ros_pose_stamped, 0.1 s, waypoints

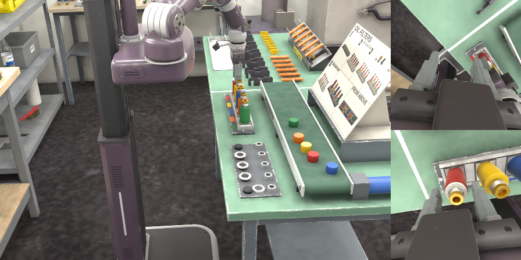R 337 259 966, 0 -1 -100, -1 -100 1, 53. L 321 410 1111, 1 1 -100, 64 -77 0, 57. Base. Camera 112 -1519 1683, 2 88 -47, 100 -4 -4
right_pose: {position: {x: 0.3366, y: 0.2589, z: 0.9659}, orientation: {x: 1.000, y: -0.007, z: -0.002, w: 0.004}}
right_gripper: {position: 0.0531}
left_pose: {position: {x: 0.3211, y: 0.4096, z: 1.1108}, orientation: {x: -0.940, y: -0.340, z: -0.005, w: 0.003}}
left_gripper: {position: 0.0566}
base: {forward: 0.0000, left: 0.0000, turn_left: 0.000}

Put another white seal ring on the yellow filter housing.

right_pose: {position: {x: 0.3367, y: 0.2590, z: 0.9678}, orientation: {x: 1.000, y: -0.006, z: -0.002, w: 0.004}}
left_pose: {position: {x: 0.3216, y: 0.4095, z: 1.1105}, orientation: {x: -0.941, y: -0.339, z: -0.005, w: 0.002}}
base: {forward: 0.0007, left: 0.0000, turn_left: 0.000}
